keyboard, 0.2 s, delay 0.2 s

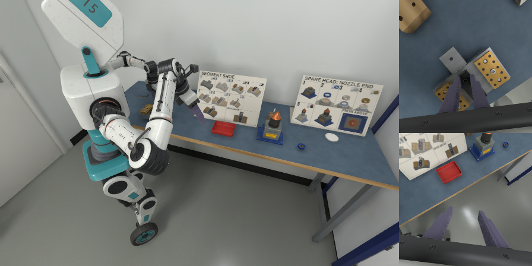R -7 493 661, 36 91 22, 52 0 -85, 64. L -282 699 1062, 0 100 0, 66 0 -75, 24. Base. Camera 779, 0 67 75, 100 0 0

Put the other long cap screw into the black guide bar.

L> r13 w2 z4
